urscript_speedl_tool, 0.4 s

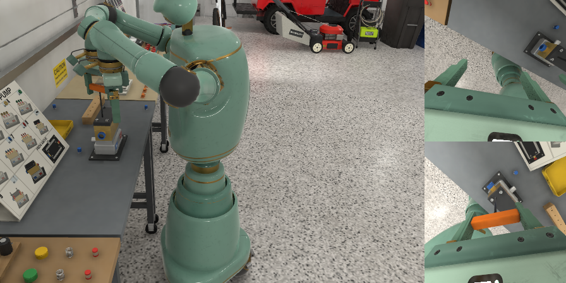R -364 469 1150, 0 100 0, -89 0 46, 79. L -268 445 968, 0 100 0, -30 0 95, 110. Base. Camera 1567, 2 49 87, 100 -4 0

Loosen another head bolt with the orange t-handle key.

speedl(in_tool([0.014, 0.021, 0.004, 0.00, 0.00, 0.64]), a=5) # right
rq_move(94) # right
speedl(in_tool([0.000, 0.000, 0.000, 0.00, 0.00, 0.00]), a=5) # left
rq_move(0) # left
set_base([0.000, 0.000, 0.000])
